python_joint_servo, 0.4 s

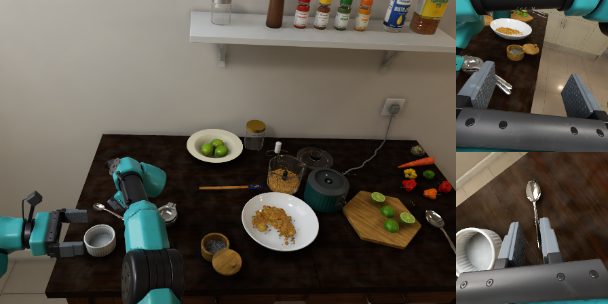R joints -33 72 41 20 53 119, 750 279 84, 8 67 -74, 99 -13 0, 24. L joints 18 13 136 -93 -64 -156, 514 230 218, 45 -89 -10, -89 -46 0, 91. Camera 20 -235 949, 77 17 -61, 27 -96 6
right.servo_j([-0.570, 1.252, 0.707, 0.351, 0.922, 2.076])
right.gripper.move(0.024)
left.servo_j([0.320, 0.224, 2.380, -1.628, -1.118, -2.719])
left.gripper.move(0.091)

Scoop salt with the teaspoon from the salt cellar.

right.servo_j([-0.572, 1.279, 0.667, 0.372, 0.914, 2.070])
left.servo_j([0.320, 0.225, 2.379, -1.628, -1.118, -2.718])
